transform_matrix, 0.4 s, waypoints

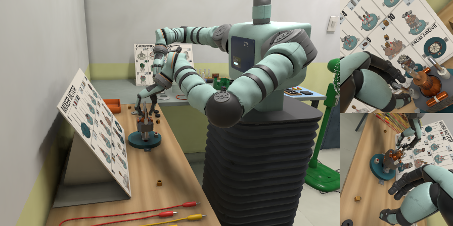R 395 -185 187, 0 0 -100, 47 88 0, 26, tips 13 20 105, 20 58 106, 6 58 105. L 484 67 129, 2 -4 -100, -99 -14 -2, 16, tips 12 -25 104, 20 -54 106, 5 -54 105. Base. Camera 587 888 452, -21 -91 -36, -98 21 4
right matrix: -0.883 0.468 -0.001 0.395 0.468 0.883 0.004 -0.185 0.003 0.003 -1.000 0.187; gripper: 0.026; thumb: 0.013 0.020 0.105; index: 0.020 0.058 0.106; middle: 0.006 0.058 0.105
left matrix: 0.143 -0.989 0.023 0.484 -0.989 -0.144 -0.037 0.067 0.040 -0.017 -0.999 0.129; gripper: 0.016; thumb: 0.012 -0.025 0.104; index: 0.020 -0.054 0.106; middle: 0.005 -0.054 0.105
base: 0.000 0.000 0.000

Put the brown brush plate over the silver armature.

right matrix: -0.883 0.469 -0.001 0.395 0.469 0.883 0.004 -0.185 0.003 0.003 -1.000 0.187
left matrix: 0.099 -0.995 0.021 0.481 -0.994 -0.100 -0.038 0.073 0.040 -0.017 -0.999 0.180; index: 0.020 -0.054 0.105
